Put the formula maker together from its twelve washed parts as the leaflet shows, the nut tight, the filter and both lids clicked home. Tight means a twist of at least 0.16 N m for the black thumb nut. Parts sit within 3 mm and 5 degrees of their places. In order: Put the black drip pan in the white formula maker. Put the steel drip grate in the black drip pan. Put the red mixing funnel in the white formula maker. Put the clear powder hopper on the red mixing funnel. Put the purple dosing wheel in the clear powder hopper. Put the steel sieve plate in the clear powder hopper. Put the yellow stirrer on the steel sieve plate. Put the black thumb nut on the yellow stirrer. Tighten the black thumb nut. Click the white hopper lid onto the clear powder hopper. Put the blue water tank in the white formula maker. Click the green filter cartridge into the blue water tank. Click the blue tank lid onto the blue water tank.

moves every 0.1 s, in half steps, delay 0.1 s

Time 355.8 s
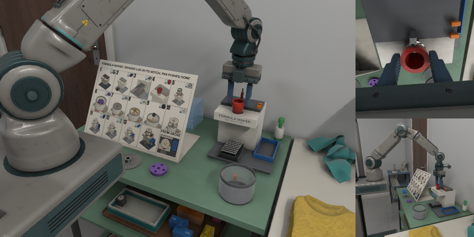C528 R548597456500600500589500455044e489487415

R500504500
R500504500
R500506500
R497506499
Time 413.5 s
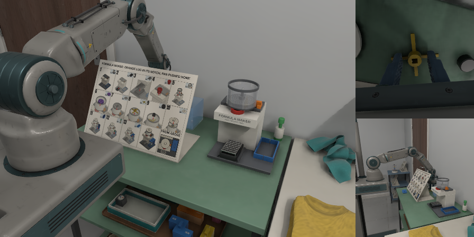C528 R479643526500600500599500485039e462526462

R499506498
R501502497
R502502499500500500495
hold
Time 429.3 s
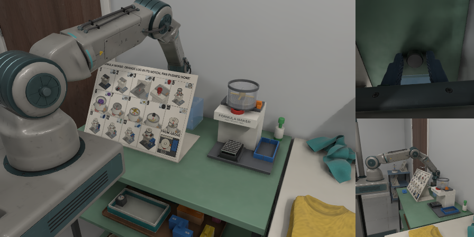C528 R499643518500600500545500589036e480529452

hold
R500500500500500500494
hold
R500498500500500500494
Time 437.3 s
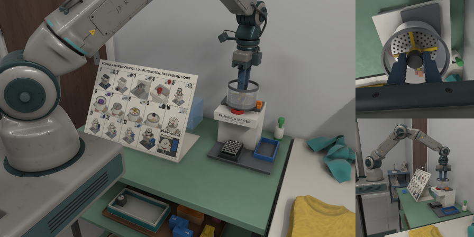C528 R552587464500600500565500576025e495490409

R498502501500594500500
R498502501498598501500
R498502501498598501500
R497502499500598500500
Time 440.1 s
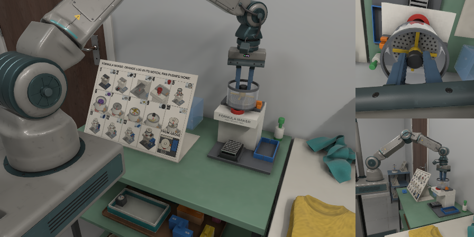C528 R552587463500600500403500525025e475494437

hold
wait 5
R499502503500498500500
hold
hold
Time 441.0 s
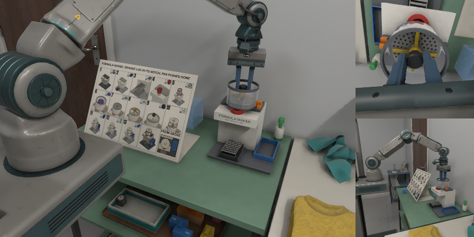C528 R552587463500600500403500525025e476494437

R499502503500500500500
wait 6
R497502504500504500500
R497502504500516500500
R499502503500528500500
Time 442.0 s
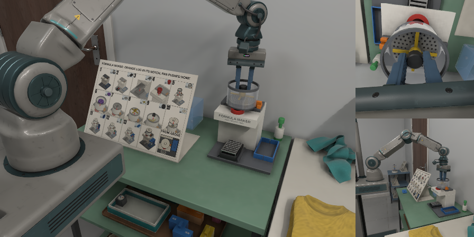C528 R552587463500600499405500530025e475494438

R499502503500532500500
R499502503500532500500
R499502503500532500500
R499502503500532500500
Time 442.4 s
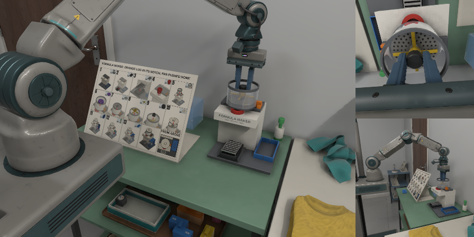C528 R552587463500600499413500549025e475495439

R499502503500532500500
R499502503500532500500
R499502503500534500500
R499502503500534500500
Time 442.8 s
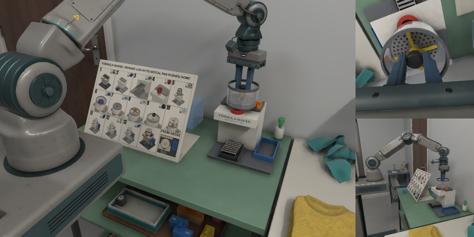C528 R552587463500600499426500568025e474496440

R499502503500532500500
R499502503500526500500
R499502503500514500500
hold
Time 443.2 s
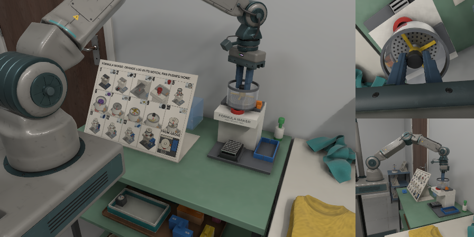C528 R552587464500600499442500581025e473497442

hold
R500500500500500500514
hold
hold
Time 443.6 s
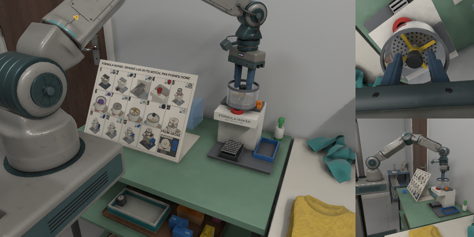C528 R552587464500600499442500582039e473497442

hold
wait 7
R500500500500488500500
R500500500500464500500
R500500500500444500500
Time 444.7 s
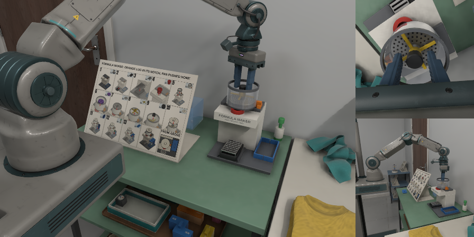C528 R552587464500600499438500578039e473497442

R503500501500436500500
R503500501500434500500
R503498501500434500500
R500498500500436500500
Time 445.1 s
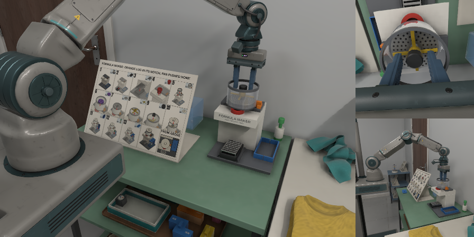C528 R552587464500600499410500543039e475495439

R500500500500436500500
R500500500501434502500
R500500500501434502500
R500500500502434499500
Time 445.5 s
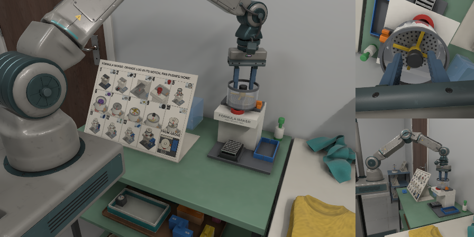C528 R552587464500600500400500492039e477493435

R499500498500436500500
R498500501500436500500
R500500500500436500500
R500500500500434500500
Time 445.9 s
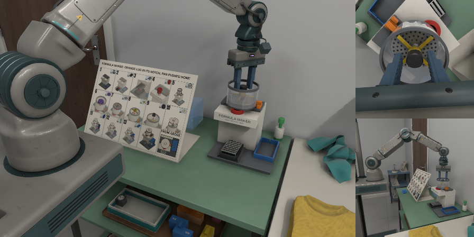C528 R552587464500600500412500453039e478492433

R499498498500434500500
R500500500500436500500
R500500500501436502500
R500500500501434502500
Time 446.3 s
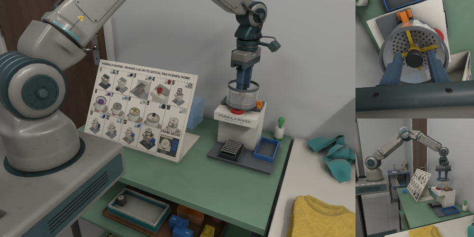C528 R552587464500600500442500419039e480490429

R500498500500434500500
R500500500500436500500
R500500500500436500500
R500500500500436500500
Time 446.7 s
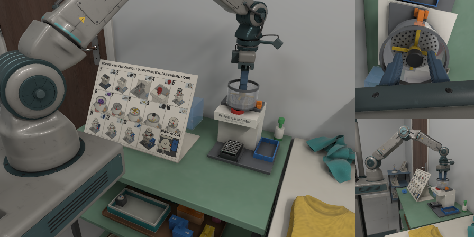C528 R552587464500600500485500401039e483490426

R500498500500434500500
R498500501500434500500
R500500500500436500500
R500500500501436502500
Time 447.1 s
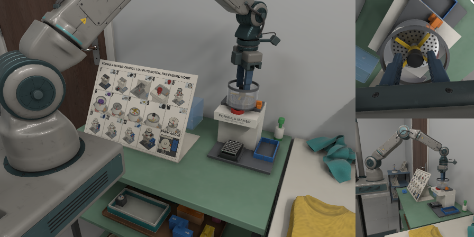C528 R552587464500600500536500407039e485489422

R500500500501446502500
R499500498500470500500
R500500500
R500500500
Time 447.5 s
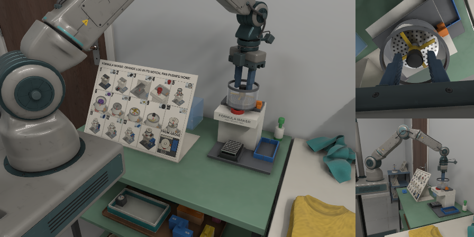C528 R552587464500600500558500419039e486489420

hold
hold
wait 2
R500500500500500500496
hold
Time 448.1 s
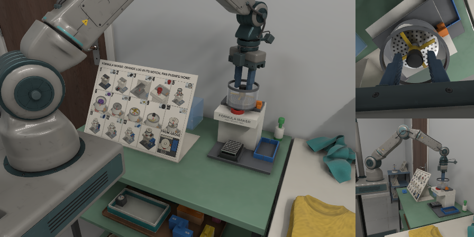C528 R552587464500600500558500419039e487489420

R500500500500500500496
hold
R500500500500500500496
hold
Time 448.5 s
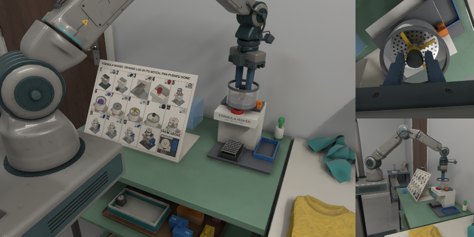C528 R552587464500600500558500419031e487489420

R500500500500500500496
hold
R500500500500500500496
hold
R500500500500500500496
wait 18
R500500500500516500500
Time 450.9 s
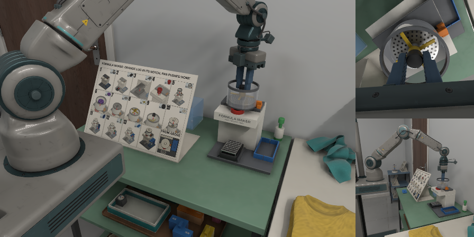C528 R552587464500600500558500419025e487489420

R500500500500546500500
R500500500500572500500
R500500500500582500500
R500500500500584500500
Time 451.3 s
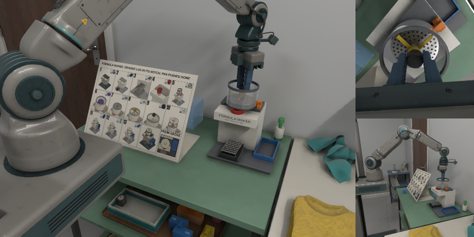C528 R552587464500600500526500403025e485489423

R500500500500584500500
R500500500500584500500
R500500500500584500500
R500500500500584500500
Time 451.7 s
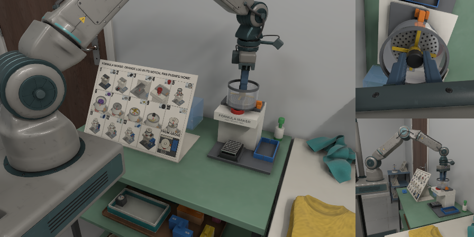C528 R552587464500600500474500403025e482490426

R500500500499584498500
R500500500499584498500
R500500500500584500500
R500500500500584500500
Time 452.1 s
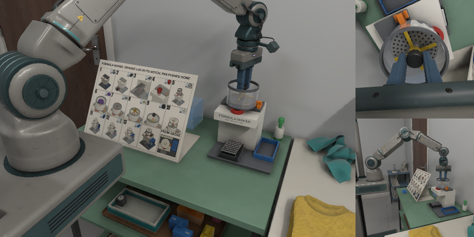C528 R552587464500600500424500435025e480491431

R500500500500584500500
R499500498500584500500
R500500500500584500500
R499500498498584501500
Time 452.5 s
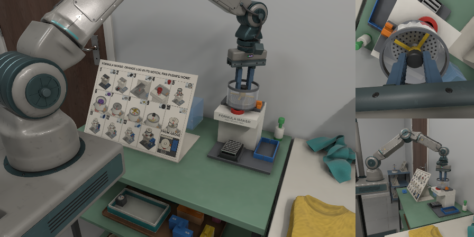C528 R552587464500600500401500489025e477493435

R500500500498584501500
R500500500500584500500
R500500500500584500500
R500500500500584500500
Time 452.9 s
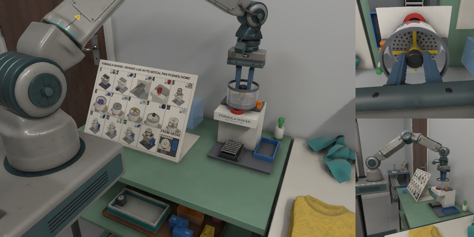C528 R552587464500600500415500553025e474496440

R500500500500570500500
R500500500500538500500
hold
hold
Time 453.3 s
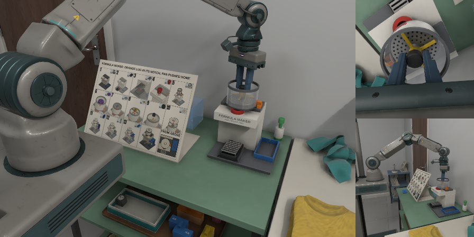C528 R552587464500600500442500581025e473497442

R500500500500500500515
R500500500500500500514
hold
hold
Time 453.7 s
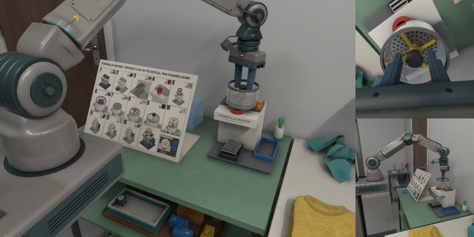C528 R552587464500600500442500581039e473497442

hold
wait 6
R500500500500488500500
R500500500500464500500
R500500500500444500500
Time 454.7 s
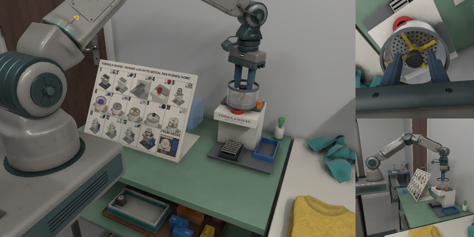C528 R552587464500600500437500578039e473497442

R502498499500436500500
R500498500500434500500
R500498500500434500500
R499500498500436500500
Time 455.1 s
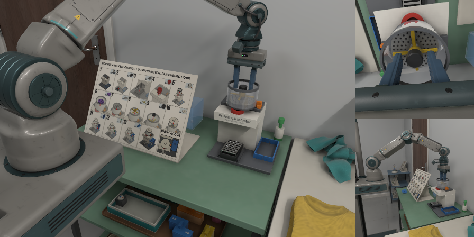C528 R552587464500600499409500542039e475495439

R499500498500436500500
R500500500501434502500
R500500500501434502500
R500500500500436500500
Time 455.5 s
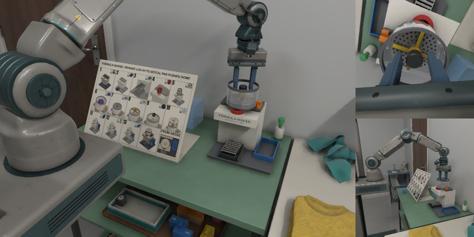C528 R552587464500600500400499497039e477493436

R500500500500436500500
R500500500500434500500
R502500499502434499500
R500500500502436499500
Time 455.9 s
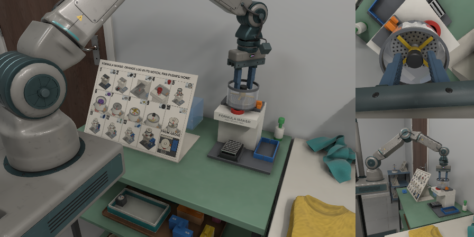C528 R552587464500600499412500453039e479492433

R497498499500436500500
R498500501498436501500
R500500500500434500500
R502500499501434502500
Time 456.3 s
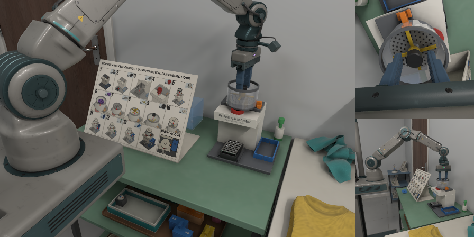C528 R552587464500600500442500418039e480491429

R500500500501436502500
R500500500500436500500
R500500500500434500500
R500498500500434500500
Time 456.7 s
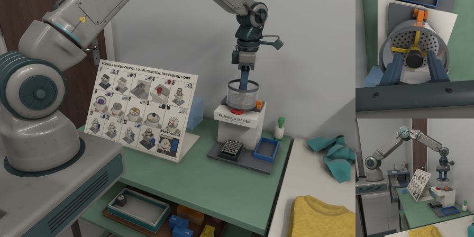C528 R552587464500600500485500401039e483490426

R500500500500436500500
R501500502500436500500
R500500500500436500500
R500500500500434500500
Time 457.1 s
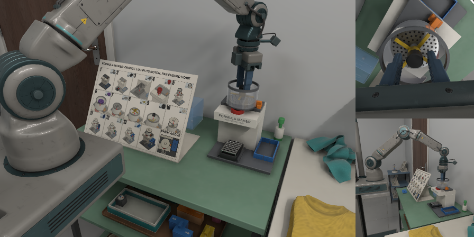C528 R552587464500600500531500405039e485489423

R500500500500446500500
R500500500500472500500
hold
R499500498500500500500
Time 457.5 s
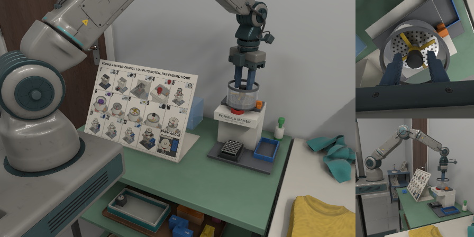C528 R552587464500600500558500419039e486489421

hold
hold
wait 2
R500500500500500500496
hold
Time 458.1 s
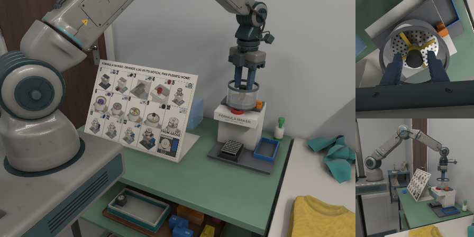C528 R552587464500600500558500418035e486489421

R500500500500500500496
hold
R500500500500500500496
hold
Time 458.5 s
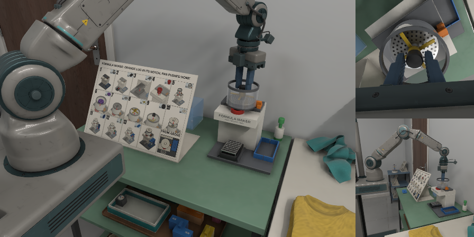C528 R552587464500600500558500418027e486489421

R500500500500500500496
hold
R500500500500500500496
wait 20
R500500500500514500500
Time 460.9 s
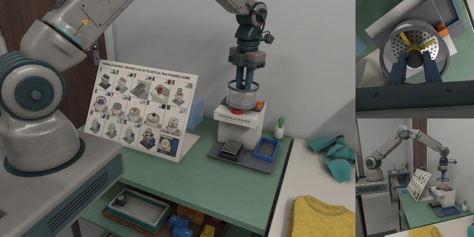C528 R552587464500600500558500419025e486489421

R500500500500546500500
R500500500500572500500
R500500500500584500500
R500500500500584500500
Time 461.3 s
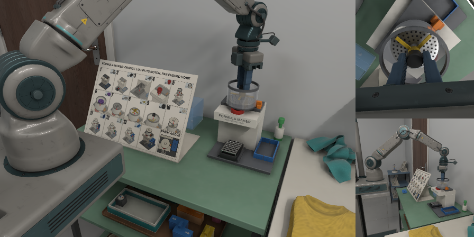C528 R552587464500600500519500402025e484490424

R500500500500584500500
R500500500500584500500
R500500500500584500500
R500500500500584500500
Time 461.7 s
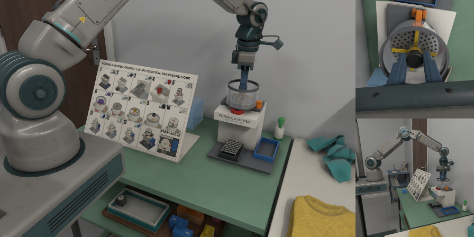C528 R552587464500600500467500406025e482490427

R500500500500584500500
R502500499500584500500
R502500499499584498500
R502500499499584498500
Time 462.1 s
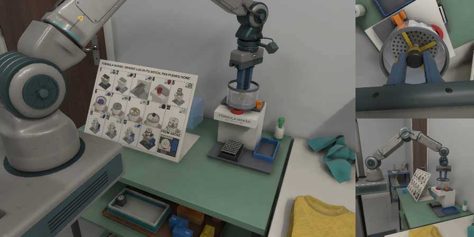C528 R552587464499600500420500440025e480491431

R500500500500584500500
R500500500500584500500
R500500500500584500500
R500500500500584500500
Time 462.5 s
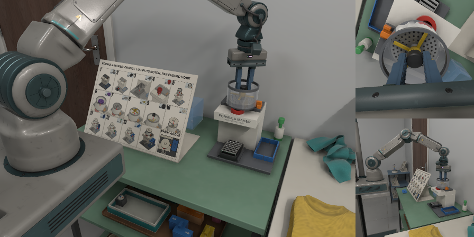C528 R552587464500600500400500504025e477494436

R499500498500584500500
R499500498498584501500
R499500498498584501500
R499500498498584501500
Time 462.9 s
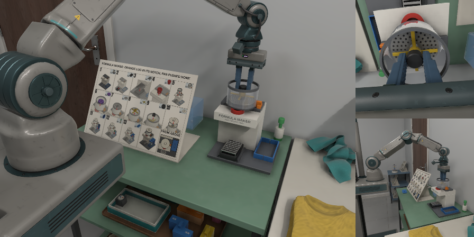C528 R552587464499600500415500553025e475495439

R500500500500570500500
R500500500499538498500
hold
hold
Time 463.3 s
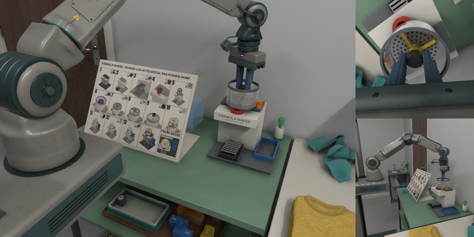C528 R552587464500600500442500581025e473497442

R500500500500500500515
R500500500500500500514
hold
hold
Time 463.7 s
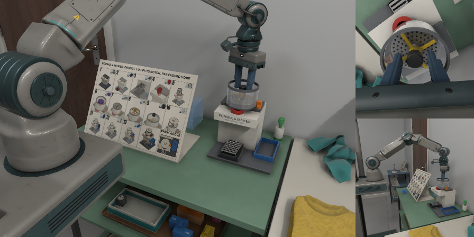C528 R552587464500600500442500581039e473497442

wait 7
R500500500500488500500
R500500500500464500500
R500500500500444500500
R502498499500436500500
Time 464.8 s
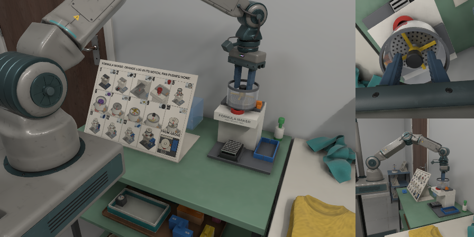C528 R552587464500600500434500575039e473497441

R500498500500434500500
R500498500500434500500
R499500498500436500500
R500500500500436500500
